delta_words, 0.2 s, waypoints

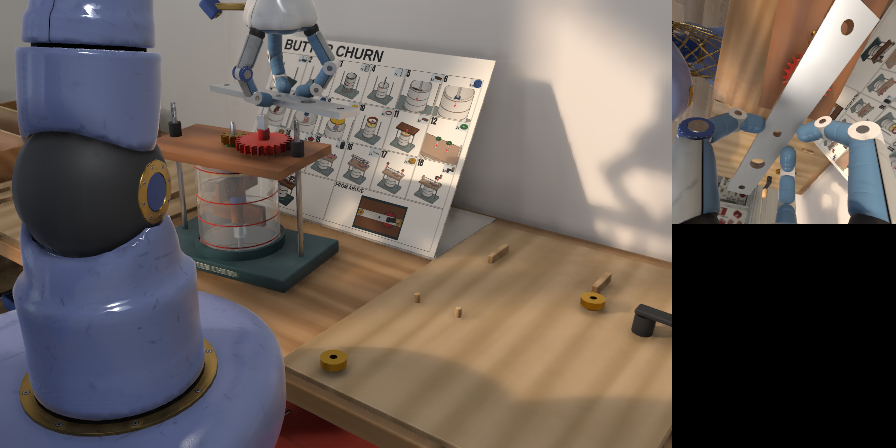R -68 226 928, 1 100 3, 69 -2 72, 33, tips 0 -30 133, 16 15 130, -16 15 129. Base. Camera 475, -1 39 92, 100 1 0

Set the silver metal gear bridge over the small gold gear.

R left 20 away 20 tipaway 1 ccw 6 close 14t500511495i497493496m503493497 B500500500
